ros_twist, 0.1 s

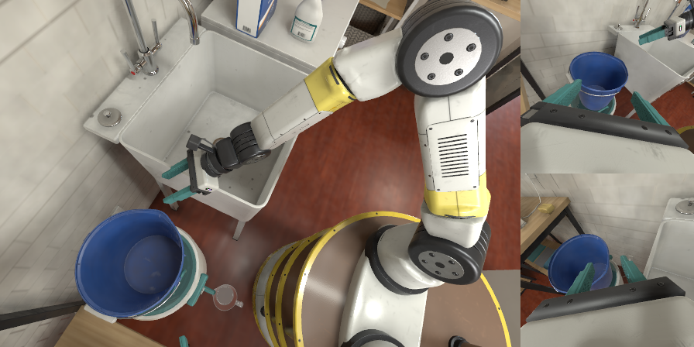R 697 -44 389, 59 48 -64, 58 -81 -7, 59. L 529 285 389, 63 -59 -50, -68 -73 1, 110. Camera 477 92 1038, 3 -40 -92, -90 -40 14

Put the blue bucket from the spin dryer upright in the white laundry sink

right_twist: {linear: {x: 0.126, y: 0.116, z: -0.152}, angular: {x: -0.16, y: 0.10, z: 0.07}}
right_gripper: {position: 0.062}
left_twist: {linear: {x: -0.016, y: 0.008, z: 0.003}, angular: {x: 0.05, y: 0.01, z: 0.06}}
left_gripper: {position: 0.110}
